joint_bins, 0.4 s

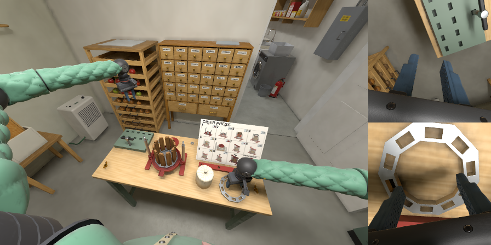R joints 64 58 -104 129 -126 72 -118, 478 -223 52, 0 0 -100, -29 96 0, 72. L joints 96 63 -100 91 92 -85 82, 819 506 353, 0 0 -100, -81 58 0, 32. Torso joints 835. Camera 145 16 801, 73 13 -67, 17 -99 0

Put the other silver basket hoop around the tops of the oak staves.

121 124 126 119 120 122 128 190 128 128 128 128 128 128 128 74 128
